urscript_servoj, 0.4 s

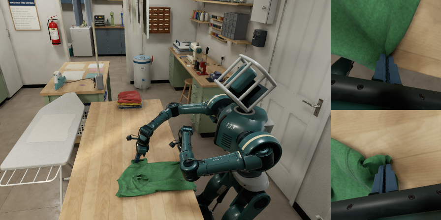R joints 71 36 -79 89 60 -77 53, 564 -171 897, 31 0 -95, 1 -100 0, 2. L joints 71 -8 -91 97 67 -99 105, 297 -115 895, 10 7 -99, 2 -100 -7, 4. Torso joints 414. Base. Camera 604 912 1790, -17 -87 -46, -98 18 2
servoj([1.2319, 0.6278, -1.3832, 1.5498, 1.0497, -1.3523, 0.9180]) # right
rq_move(249) # right
servoj([1.2329, -0.1480, -1.5966, 1.6905, 1.1625, -1.7315, 1.8374]) # left
rq_move(246) # left
set_torso([0.414])
set_base([0.000, 0.000, 0.0000])

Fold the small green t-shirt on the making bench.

servoj([1.2325, 0.6398, -1.3808, 1.5614, 1.0552, -1.3569, 0.9155]) # right
rq_move(250) # right
servoj([1.2312, -0.1341, -1.5919, 1.7119, 1.1557, -1.7226, 1.8439]) # left
rq_move(255) # left
